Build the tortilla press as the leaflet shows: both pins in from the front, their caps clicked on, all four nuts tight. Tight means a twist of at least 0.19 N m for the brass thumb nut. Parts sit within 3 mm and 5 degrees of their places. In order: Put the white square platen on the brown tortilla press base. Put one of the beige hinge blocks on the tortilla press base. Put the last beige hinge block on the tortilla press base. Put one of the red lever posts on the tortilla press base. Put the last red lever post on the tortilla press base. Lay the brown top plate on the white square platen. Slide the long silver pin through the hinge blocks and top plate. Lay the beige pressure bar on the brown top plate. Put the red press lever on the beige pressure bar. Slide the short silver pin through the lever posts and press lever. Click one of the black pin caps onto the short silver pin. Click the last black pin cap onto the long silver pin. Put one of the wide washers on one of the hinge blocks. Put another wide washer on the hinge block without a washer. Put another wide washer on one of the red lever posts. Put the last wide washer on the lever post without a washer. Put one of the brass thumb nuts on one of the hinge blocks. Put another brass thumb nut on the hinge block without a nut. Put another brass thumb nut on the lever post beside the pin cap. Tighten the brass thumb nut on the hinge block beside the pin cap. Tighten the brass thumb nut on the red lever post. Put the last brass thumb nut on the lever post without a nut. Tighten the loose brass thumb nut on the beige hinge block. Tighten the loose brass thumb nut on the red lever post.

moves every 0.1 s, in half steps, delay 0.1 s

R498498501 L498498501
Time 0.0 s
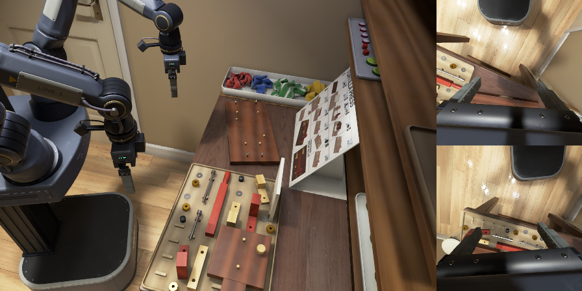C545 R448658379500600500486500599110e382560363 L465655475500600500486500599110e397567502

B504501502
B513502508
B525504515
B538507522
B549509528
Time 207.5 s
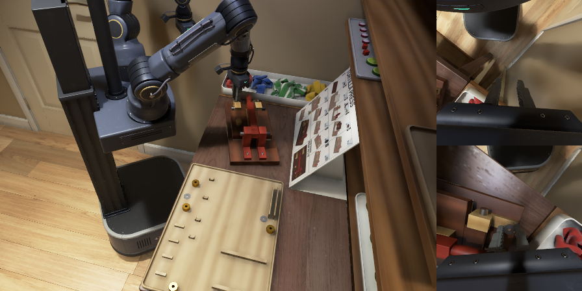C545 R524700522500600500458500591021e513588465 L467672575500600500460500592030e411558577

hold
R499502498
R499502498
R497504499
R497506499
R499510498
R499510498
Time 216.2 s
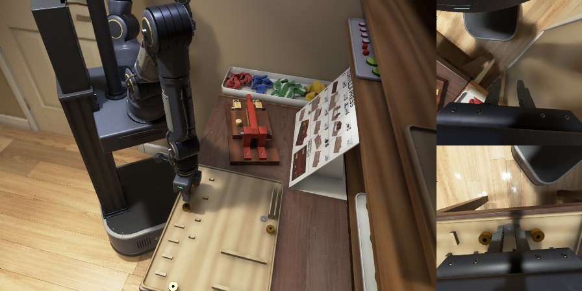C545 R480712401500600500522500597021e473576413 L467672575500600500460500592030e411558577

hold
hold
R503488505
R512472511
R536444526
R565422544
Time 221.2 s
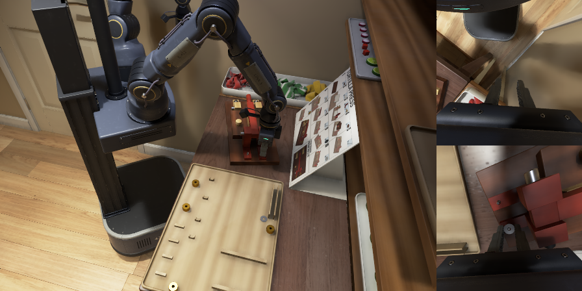C545 R545701444500600500522500597021e500578440 L467672575500600500460500592030e411558577

R494498502
R494498499
R496498498
R498500497
R499500498
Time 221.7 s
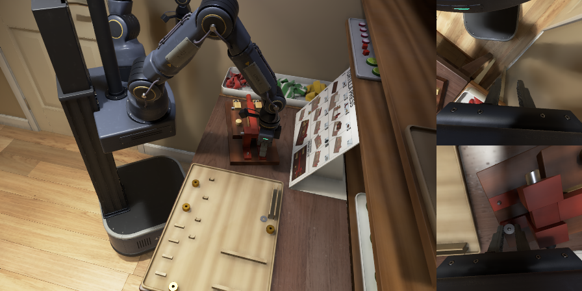C545 R545701444500600500522500597021e500578440 L467672575500600500460500592030e411558577

R500498500
R501498502
R499500503
R497504502
R496506501
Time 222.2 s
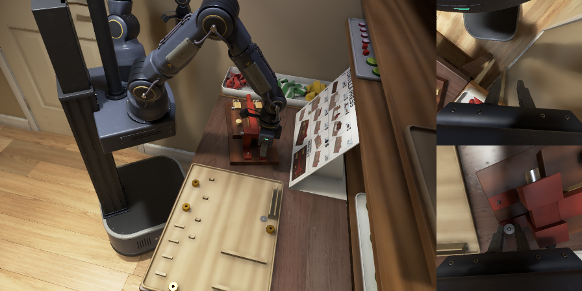C545 R545702444500600500522500597021e500579440 L467672575500600500460500592030e410558577

R497510499
R497510499
R497506499
R497502499
hold
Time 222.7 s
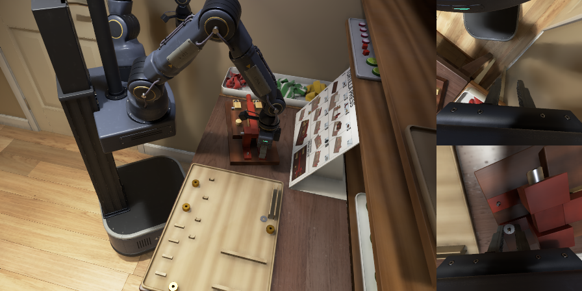C545 R545704444500600500522500597021e502580440 L467672575500600500460500592030e411558577

hold
R497502499500498500515
R497502499500498500512
hold
hold
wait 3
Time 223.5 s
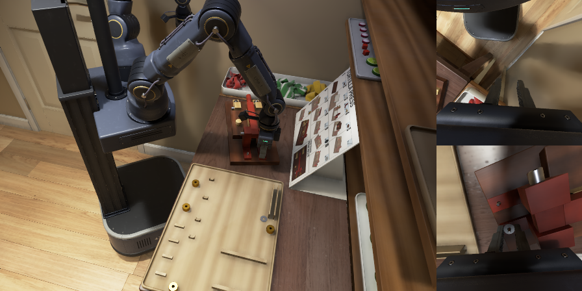C545 R545704444500600500522500598026e502580440 L467672575500600500460500592030e411558577

hold
R500502500
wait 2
R499488498
R498472497
R496450483
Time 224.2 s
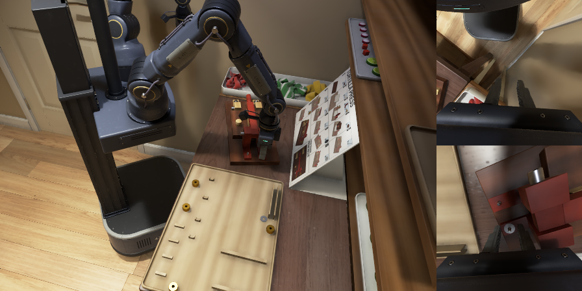C545 R545702444500600500521500598033e501580440 L467672575500600500460500592030e411558577

R496442464
R494456425
R491480391
R488498369
R487500360
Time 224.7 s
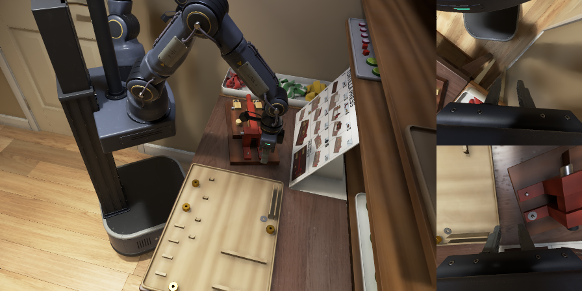C545 R544693426500600500521500598033e493575434 L467672575500600500460500592030e410558577

R487500360
R487500363
R487512370
R488528386
R490554418
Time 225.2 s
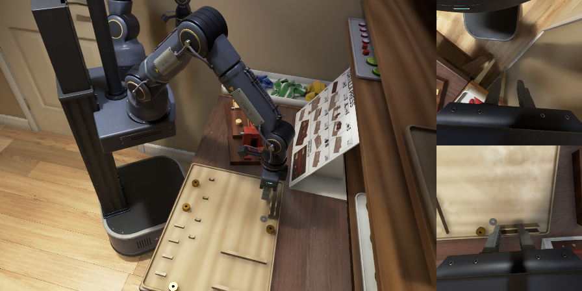C545 R541695391500600500521500598033e492581421 L467672575500600500460500592030e411558577

R495570456
R498562482
R499536496
R498514501
hold
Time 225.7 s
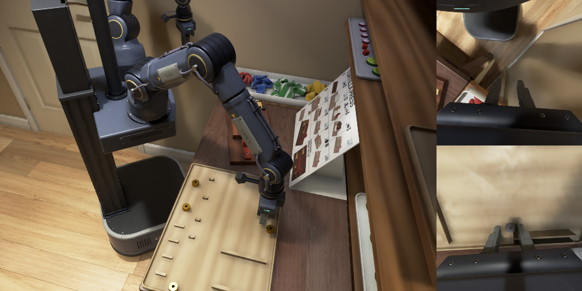C545 R540709381500600500521500598033e497593413 L467672575500600500460500592030e411558577

hold
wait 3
R498498504
hold
hold
hold
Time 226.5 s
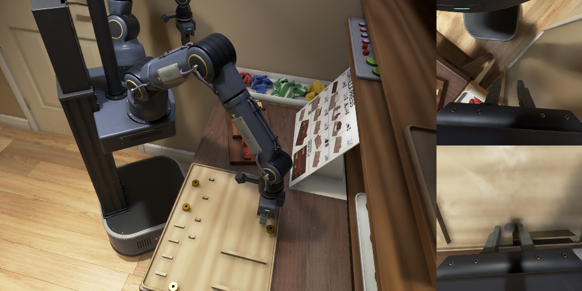C545 R540709382500600500521500598033e497593413 L467672575500600500460500592030e411558577

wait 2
R498500501
R500502500
R500504500499502498500
hold
R497504502500500500500
R497506499
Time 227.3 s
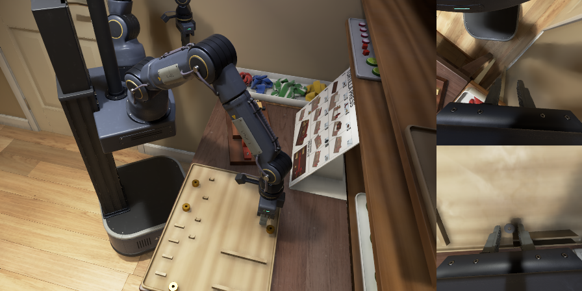C545 R540710382500600500522500597033e497593413 L467672575500600500460500592030e411558577

R497510499
R497508499
R498506501
R498498501
hold
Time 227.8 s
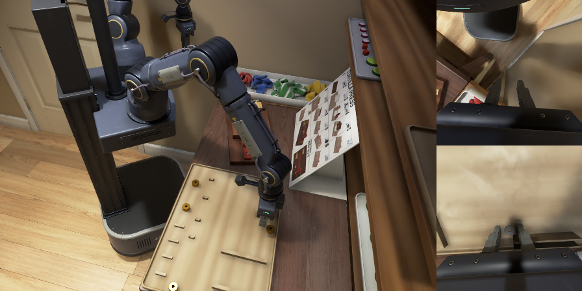C545 R540712382500600500522500598033e498595413 L467672575500600500460500592030e411558577

hold
hold
hold
hold
R498498501500500500468
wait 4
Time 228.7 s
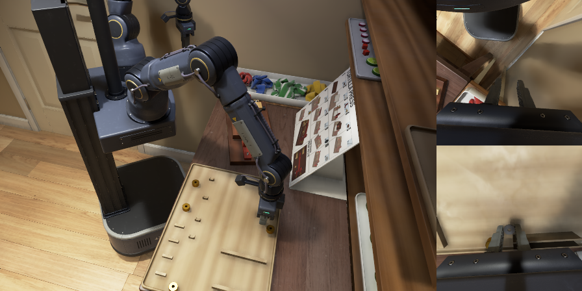C545 R540712382500600500522500598021e498595413 L467672575500600500460500592030e411558577

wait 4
R497484499
R497468502
R496438505
R495420515
R494428538
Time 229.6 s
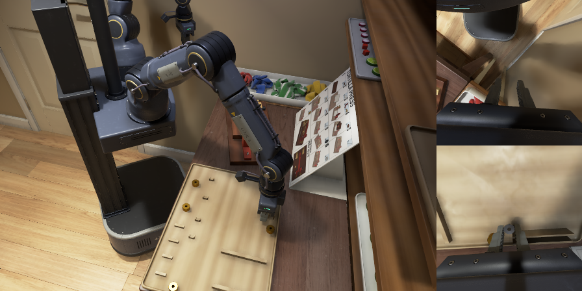C545 R540705382500600500522500598021e496590415 L467672575500600500460500592030e411558577

R489452567
R482478600
R477492622
R474500639
R474500639
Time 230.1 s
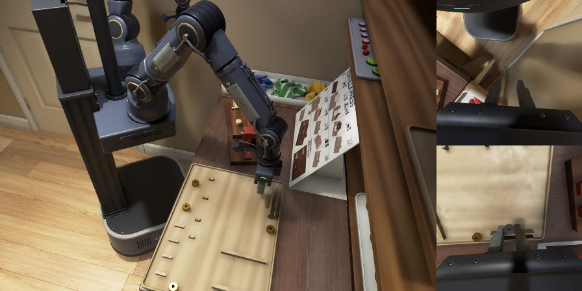C545 R537695402500600500522500598021e490578425 L467672575500600500460500592030e411558577

R477498637
R478500634
R480510616
R483520590
R488522555
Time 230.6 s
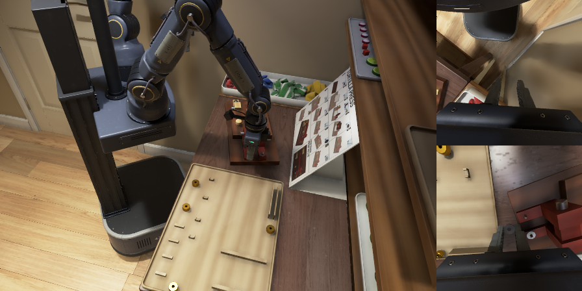C545 R532696436500600499522501598021e489571437 L467672575500600500460500592030e411558577

R494516523
R497510507
hold
R500498500
hold
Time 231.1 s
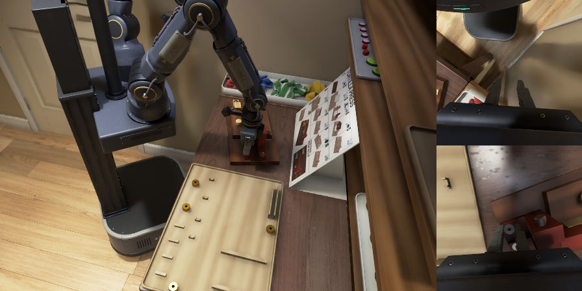C545 R531700444500600500522500598021e493573440 L467672575500600500460500592030e411558577

hold
hold
R499498498
R499500498
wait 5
R500500500
R502500499
R503502501
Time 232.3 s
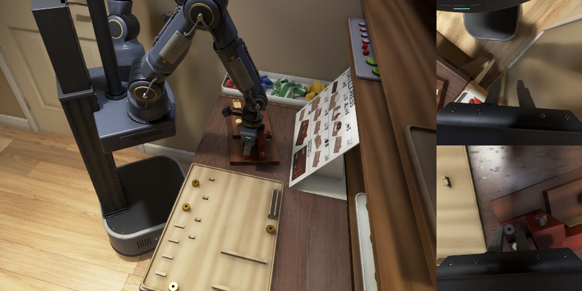C545 R531700444500600500522500598021e493573440 L467672575500600500460500592030e411558577

R500504500
R500506500
R499508498
R498510501
R498512501
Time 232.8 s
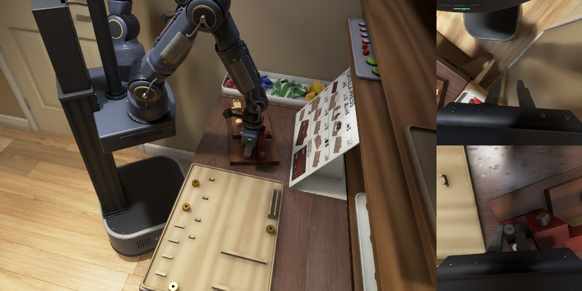C545 R532702443500600500522500598021e495574440 L467672575500600500460500592030e411558577

R497510499
R497506499
R497502499
R498498501
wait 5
R497498499500500500514
R497498499500500500512
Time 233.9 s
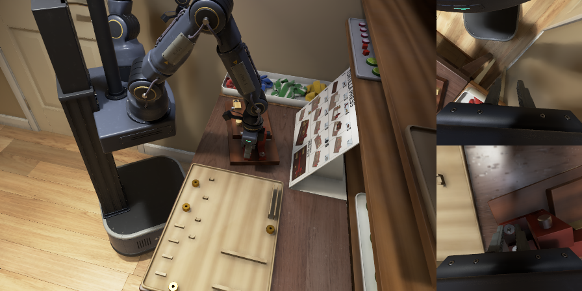C545 R532704444500600500522500598021e496575440 L467672575500600500460500592030e411558577

hold
hold
hold
hold
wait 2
R498484501
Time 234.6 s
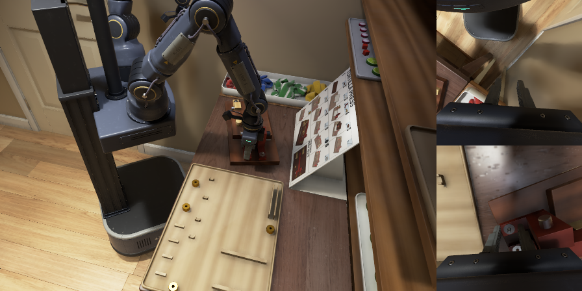C545 R531704443500600500522500598033e496575440 L467672575500600500460500592030e411558577

R494468499500498500504
R485450491500494500500
R467444479500488500500
R437460458500474500500
R407482442500462500500
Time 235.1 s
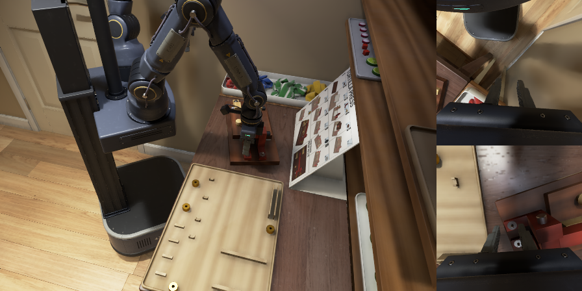C545 R528695441500600500518500598036e487569438 L467672575500600500460500592030e411558577

R390496431500456500500
R383498424500452500500
R383502424500452500500
R387510426500454500500
R403538437498460501500
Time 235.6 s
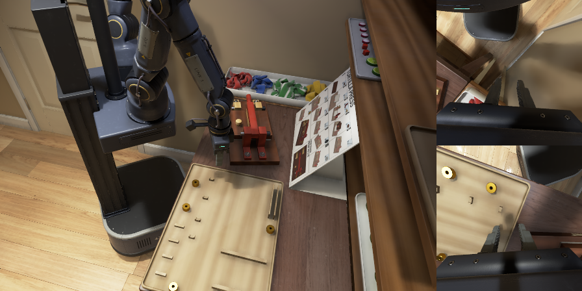C545 R501693424500600500479500598037e468564433 L467672575500600500460500592030e411558577

R431562452498472501500
R461562473498484501500
R482544488500492500500
R495520496
R499506498
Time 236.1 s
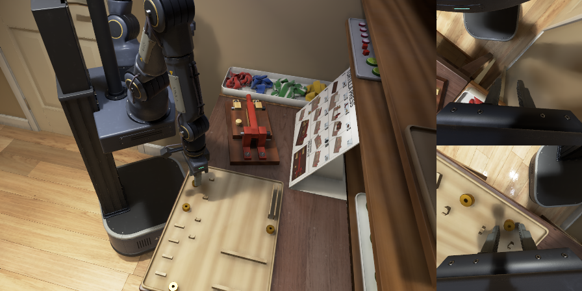C545 R486705413500600500458500591037e474570424 L467672575500600500460500592030e411558577

hold
hold
R498502501
R498506501
R501512502
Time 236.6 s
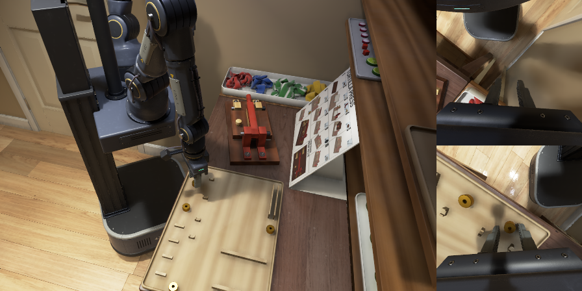C545 R486706413500600500458500591037e475570423 L467672575500600500460500592030e411558577

R501516502
R500514500
R500508500
hold
hold
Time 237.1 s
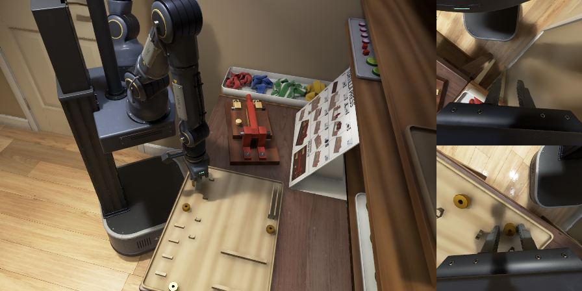C545 R486709413500600500458500591037e478573420 L467672575500600500460500592030e411558577

hold
R497498499498500501464
hold
hold
hold
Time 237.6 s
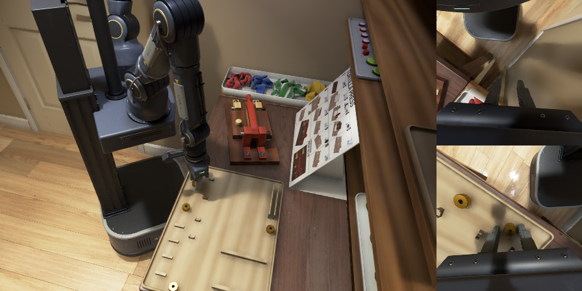C545 R486709413500600499458500591030e479573421 L467672575500600500460500592030e411558577

hold
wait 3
R498490501
R498476501
R498446501
R501420504
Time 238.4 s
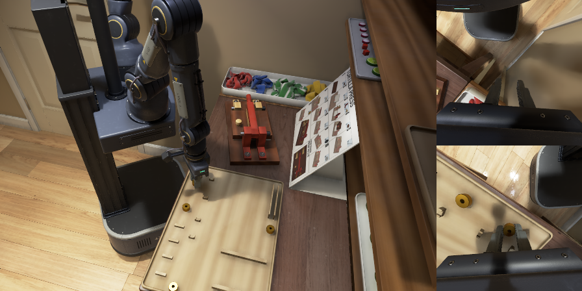C545 R486707413500600499458500591024e477571422 L467672575500600500460500592030e411558577

R505404516502490499500
R515404533502474499500
R532414563500448500500
R548432591500426500500
R558460610500410500500
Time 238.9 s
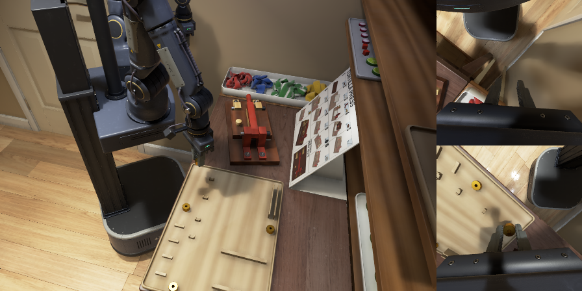C545 R490685420500600499441501581024e454559438 L467672575500600500460500592030e411558577

R562482620501402502500
R565496625501398502500
R568500625503398501500
R566500622502400499500
R567500624502398499500
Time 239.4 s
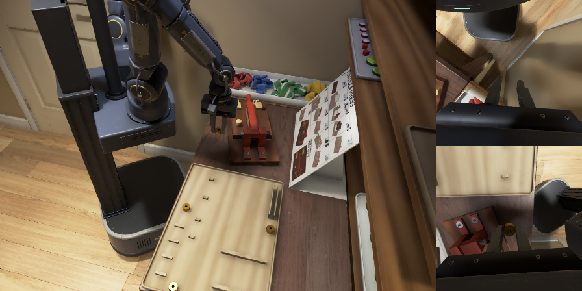C545 R506680450500600499400500509024e459560435 L467672575500600500460500592030e411558577

R565500625503398501500
R564502623503400501500
R564502623502400499500e605542522
R564500620502400499500e602548529
R563500619502400499500
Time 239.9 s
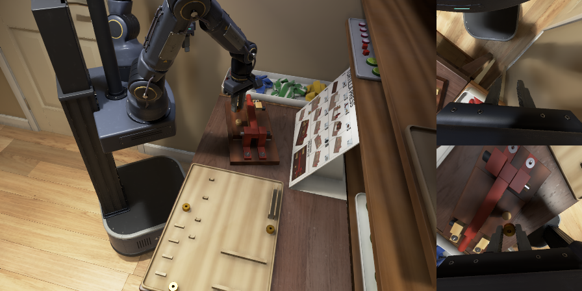C545 R523680482500600499432499426024e485568439 L467672575500600500460500592030e411558577

R562500617502402499500
R563502619502402499500
R560504614502408499500
R551524600502418499500
R537546571502438499500
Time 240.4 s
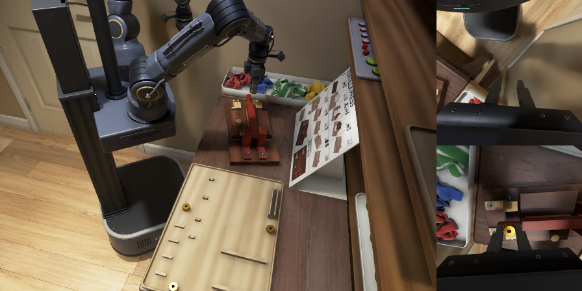C545 R540681513500600500515500401024e509584452 L467672575500600500460500592030e411558577

R521566543502462499500
R508572516501486497500
R501556502499496498500
R499532498
R499512498
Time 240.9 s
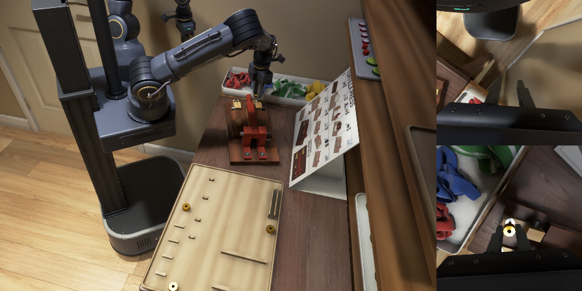C545 R546696524500600500545500411024e519597462 L467672575500600500460500592030e410558577

hold
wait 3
R499498498
R499500498
hold
R497502499
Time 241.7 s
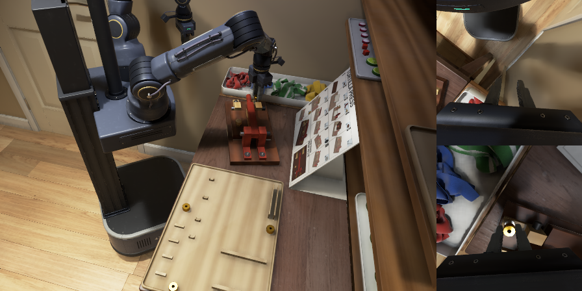C545 R546698523500600500545500411024e520598462 L467672575500600500460500592030e410558577

R497502499
R497504499
R499506498
R499510498
R497498499
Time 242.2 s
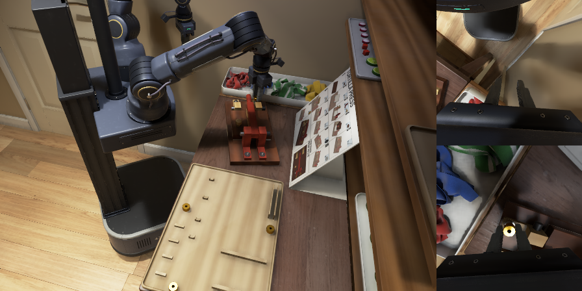C545 R546699523500600500545500411024e520598462 L467672575500600500460500592030e410558577

hold
hold
hold
hold
hold
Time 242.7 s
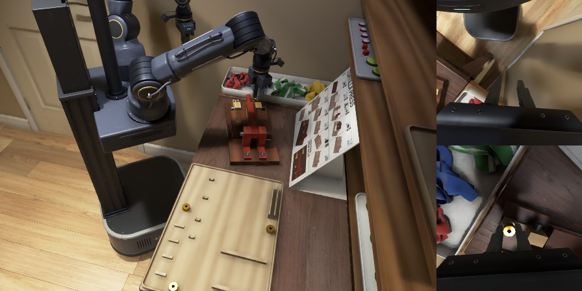C545 R546699523500600500545500411024e520598462 L467672575500600500460500592030e410558577

R500500500
R500500500
R500500500
hold
R498498501
hold
R496498501
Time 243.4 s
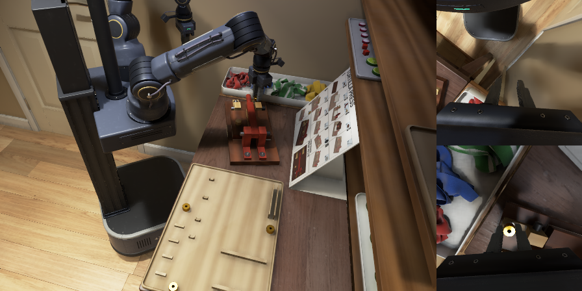C545 R546699523500600499545499411024e520599462 L467672575500600500460500592030e410558577

R494498499
R496498498
R498500497
R501500497
hold
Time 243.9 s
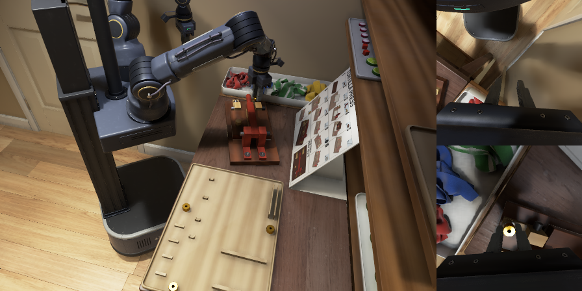C545 R546699523500600500545500411024e520598462 L467672575500600500460500592030e410558577

R503498501
R500500500
R497502499
R497504499
R497504499
